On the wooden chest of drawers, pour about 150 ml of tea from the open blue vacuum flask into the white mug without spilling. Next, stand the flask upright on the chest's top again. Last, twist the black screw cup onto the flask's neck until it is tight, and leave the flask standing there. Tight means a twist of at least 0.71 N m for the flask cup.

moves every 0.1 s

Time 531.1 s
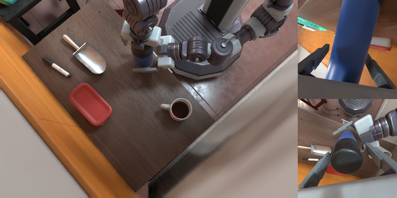C582 R492740330500600500597500475104e473645383 L483765330406535501499500400104e604749361

R501476501e504479502 L521496501
R502469505e504471505 L528495501
R504467510e501472509 L532493501
R505469514 L534493501
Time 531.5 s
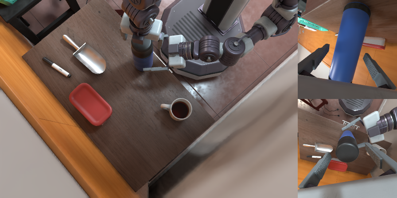C582 R492728331500600500597500475104e474635385 L495763330406535501499500400104e615748361

R504475516 L533493501
R503483514e498484510 L529494500
R502489510e501485507 L525495501
R502494506e502491503 L519497501
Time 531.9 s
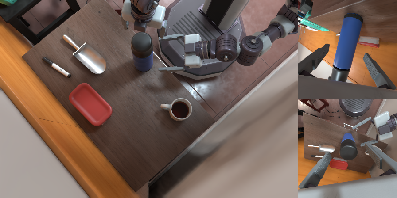C582 R494719337500600500597500475104e473627390 L508761330406535501499500400104e627745362

Re501497501 L512498501
L506498501
L502499501
hold
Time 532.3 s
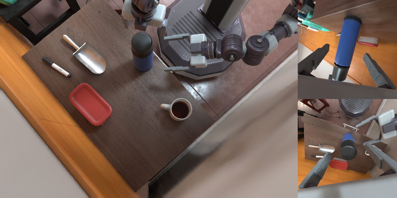C582 R494719337500600500597500475104e473626390 L511760330406535501499500400104e630744362

hold
hold
hold
hold
